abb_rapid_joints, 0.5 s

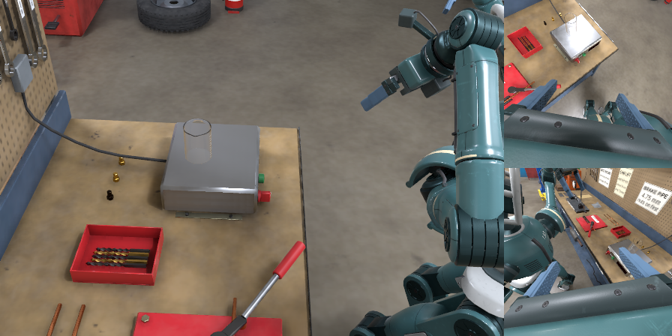R joints 102 37 -46 81 -39 94 -50, 382 -101 474, -24 85 -46, 87 40 28, 110. L joints 44 131 27 115 -35 97 32, 199 279 452, 58 -5 -81, -10 -99 -1, 110. Torso joints 372. Camera -229 1051 980, 54 -54 -65, -68 -73 3
T_ROB_R: MoveAbsJ [101.8,37.2,-45.7,80.8,-38.7,93.6,-49.6], vmax, fine, tool0;
T_ROB_R: g_MoveTo 110.0;
T_ROB_L: MoveAbsJ [44.1,131.0,27.1,115.1,-34.5,97.0,32.1], vmax, fine, tool0;
T_ROB_L: g_MoveTo 110.0;
Set_torso [371.6];

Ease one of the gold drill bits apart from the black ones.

T_ROB_L: MoveAbsJ [44.9,127.6,22.2,117.4,-41.2,96.1,32.4], vmax, fine, tool0;
T_ROB_L: g_MoveTo 95.9;
